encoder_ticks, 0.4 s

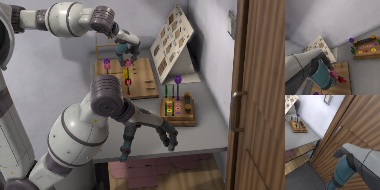R joints 16 1 38 141 21 -114 -24, 419 -406 257, 0 0 -100, 100 0 0, 119, tips 21 -13 152, 30 130 154, 6 130 155. L joints 51 51 -52 115 25 -88 55, 653 277 202, -3 20 -98, -99 -15 0, 11, tips 21 -35 153, 23 -79 154, 9 -54 81. Torso joints 553. Base. Camera -42 -1424 1068, 36 80 -49, 90 -42 -3
2235,2062,2481,3647,2290,747,1770,119,21,-13,152,30,130,154,6,130,155,2633,2623,1454,3357,2332,1045,2671,11,21,-35,153,23,-79,154,9,-54,81,553,0,0,2048

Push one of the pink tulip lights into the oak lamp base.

2235,2061,2483,3647,2291,748,1770,119,21,-13,152,30,130,154,6,130,155,2721,2472,1418,3228,2309,1022,2629,0,23,-44,151,24,-71,152,9,-55,79,553,0,0,2048
